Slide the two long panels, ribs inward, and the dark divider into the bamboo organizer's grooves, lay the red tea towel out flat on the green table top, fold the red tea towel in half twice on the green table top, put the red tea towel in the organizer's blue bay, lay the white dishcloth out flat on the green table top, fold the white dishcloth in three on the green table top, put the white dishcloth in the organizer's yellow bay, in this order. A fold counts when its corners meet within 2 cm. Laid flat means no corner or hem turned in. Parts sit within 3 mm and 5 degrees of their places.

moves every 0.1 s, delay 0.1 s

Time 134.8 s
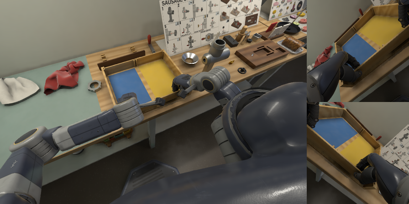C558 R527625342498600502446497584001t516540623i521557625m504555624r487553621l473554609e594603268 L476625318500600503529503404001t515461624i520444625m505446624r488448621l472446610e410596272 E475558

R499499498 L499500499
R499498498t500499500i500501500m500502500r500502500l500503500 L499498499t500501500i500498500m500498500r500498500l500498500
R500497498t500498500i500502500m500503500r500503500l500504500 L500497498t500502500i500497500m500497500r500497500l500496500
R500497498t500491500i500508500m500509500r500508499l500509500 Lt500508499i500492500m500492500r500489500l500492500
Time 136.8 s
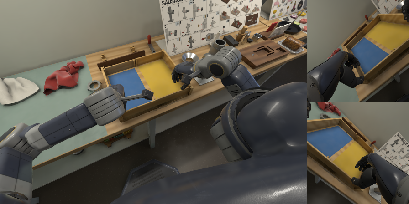C558 R526607343497600503446495584032t515523624i521570625m504570625r487571622l473573609e598596281 L462605313499600507524507403041t515481624i521425625m504425625r488424621l472422610e400589268 E475558

R496490507503500501500 L457486483504504501500
R496490507503500501500t500498500i500502500r500501500l500502500 L457486483504503502500t500507500i500493500m500493500r500494500l500494500
R496490506502500501500i500501500 L458486483503503502500e472500452
R497492505502500501500 L465488486502503501500t501505500i500496500m500496500r500496500l501498500
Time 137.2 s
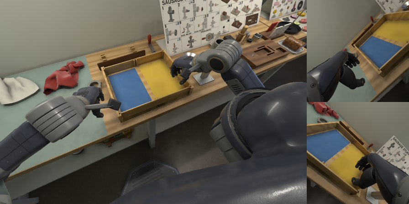C558 R524603348495600507446491584035t515522624i521572625m504572625r487572622l473575609e598594286 L441599306498599513518513403057t514489624i521417625m504417625r488417621l472415609e386590249 E475558

R498494503 L476492491502502501500l500498500
R499497502 L487496495l500498500
hold
hold
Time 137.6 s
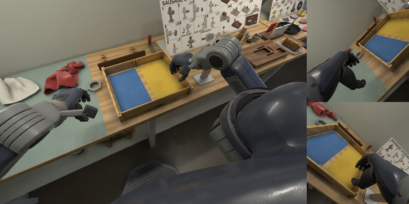C558 R524602349495600508446490584035t515522624i521572625m504572625r487572622l473575609e597594288 L436597304497599514517514402059t515491624i521416625m504416625r488415621l472413609e382590240 E475558

L500500500500500500500
hold
R500499498
hold
hold
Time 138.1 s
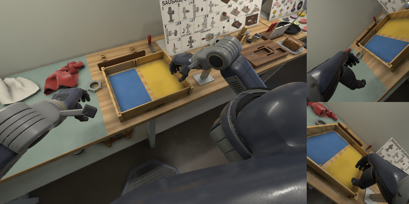C558 R524602349495600508446490584035t515522624i521572625m504572625r487572622l473575609e597594287 L436597304497599514517514402060t515491624i521416625m504416625r488415621l472413609e382590240 E475558

R501500499
hold
L500500499
R500499499
hold
R499499500
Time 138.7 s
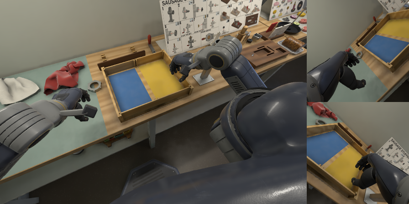C558 R524602349495600508446490584035t515522624i521572625m504572625r487572622l473575609e597594287 L436597304497599514517514402060t515491624i521416625m504416625r488415621l472413609e382590240 E475558

R495500503
R488500509
R477500516e491492529
R468501523
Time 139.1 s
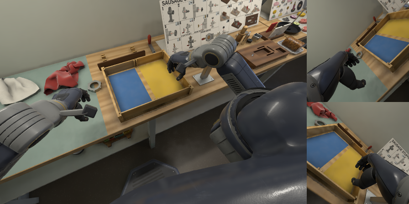C558 R516602355495600508446490584035t515522624i521572625m504572625r487572622l473575609e595592295 L436597304497599514517514402060t515491624i521416625m504416625r488415621l472413609e382591240 E475558

R462502526
R460502527e474491542
R459502527
R460502528
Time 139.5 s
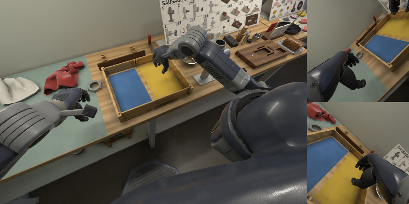C558 R501603365495600508446491584035t515522624i521572625m504572625r487572622l473575609e584587313 L436597304497599514517514402060t515491624i521416625m504416625r488415621l472413609e382590240 E475558

R460502528e468489531
R460502528
R460501528500499500500
R461501528
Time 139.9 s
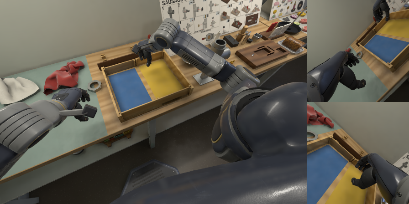C558 R481604380496600507445492583035t515522624i521572625m504572625r487572622l473575609e569583326 L436597304497599514517514402060t515491624i521416625m504416625r488415621l472413609e383590240 E475558

R461501529e463487520
R461501529
R463500528
R465501526
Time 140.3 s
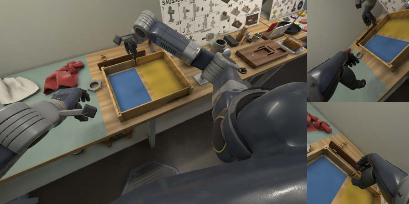C558 R464605393496600507445492583035t515522624i521572625m504572625r487572622l473575609e552577334 L436597304497599514517514402060t515491624i521416625m504416625r488415621l472413609e383590240 E475558

R470506523
R476511520e471493504
R483515516
R489517513
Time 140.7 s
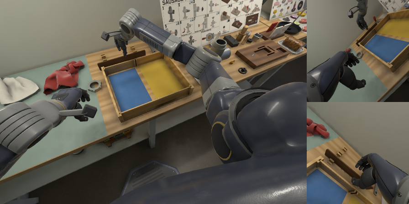C558 R454609400496600507445492583035t515522624i521572625m504572625r487572622l473575609e538574336 L437597304497599514517514402060t515491624i521416625m504416625r488415621l472413609e383590240 E475558

R493519509
R496518506
R499517503
R501516502
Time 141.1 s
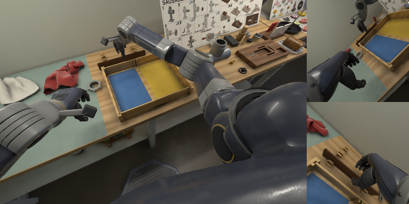C558 R452618404495600507445491583035t515522624i521572625m504572625r487572622l473575609e534576334 L437597304497599514517514402060t515491624i521416625m504416625r488415621l472413609e383590240 E475558

R501516501
R500515500
R500512499
R501507499
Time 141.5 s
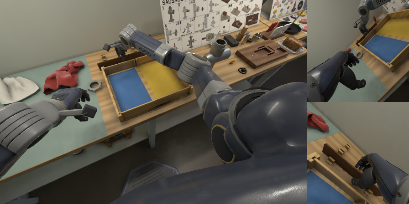C558 R452625404495600507445491583035t515522624i521572625m504572625r487572622l473575609e533579333 L436597304497599514517514402060t515491624i521416625m504416625r488415621l472413609e383590240 E475558

hold
hold
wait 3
Rt500503500i500498500r500498500l500498500
R500499499t500508499i500496499m501499500
